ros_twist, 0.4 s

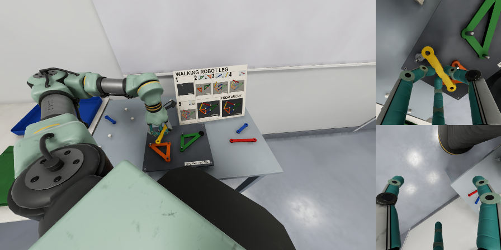R 383 -303 350, 0 0 -100, 56 83 0, 142, tips 0 -82 147, 71 41 147, -71 41 147. L 321 343 113, 0 0 -100, 27 -96 0, 18, tips 0 21 147, 14 -8 145, -12 -7 146. Base. Head 33 50. Camera 89 43 581, 54 35 -76, 54 -84 0

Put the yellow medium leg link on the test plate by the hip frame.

right_twist: {linear: {x: 0.000, y: 0.000, z: 0.000}, angular: {x: 0.00, y: 0.00, z: 0.00}}
right_gripper: {position: 0.142}
right_thumb: {thumb_x: 0.000, thumb_y: 0.000, thumb_z: 0.000}
right_index: {index_x: 0.000, index_y: 0.000, index_z: 0.000}
right_middle: {middle_x: 0.000, middle_y: 0.000, middle_z: 0.000}
left_twist: {linear: {x: -0.020, y: 0.045, z: -0.001}, angular: {x: -0.01, y: 0.00, z: -0.05}}
left_gripper: {position: 0.003}
left_thumb: {thumb_x: 0.000, thumb_y: 0.000, thumb_z: 0.000}
left_index: {index_x: 0.000, index_y: 0.000, index_z: 0.000}
left_middle: {middle_x: 0.000, middle_y: 0.000, middle_z: 0.000}
cmd_vel: {linear: {x: 0.000, y: 0.000}, angular: {z: 0.000}}
head: {pan: 0.00, tilt: 0.00}
